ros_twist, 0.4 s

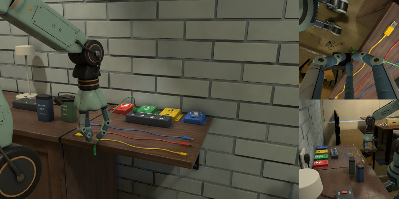R 258 -76 846, 5 -1 -100, 98 -19 5, 19, tips 0 -18 146, 16 9 145, -15 9 146. Base. Camera -417 -411 1159, 94 22 -26, 23 -97 1

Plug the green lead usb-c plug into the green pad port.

twist: {linear: {x: 0.002, y: 0.010, z: -0.046}, angular: {x: -0.07, y: -0.37, z: -0.09}}
gripper: {position: 0.014}
thumb: {thumb_x: 0.000, thumb_y: 0.009, thumb_z: -0.003}
index: {index_x: -0.011, index_y: -0.006, index_z: -0.005}
middle: {middle_x: 0.011, middle_y: -0.007, middle_z: -0.005}
cmd_vel: {linear: {x: 0.000, y: 0.000}, angular: {z: 0.000}}
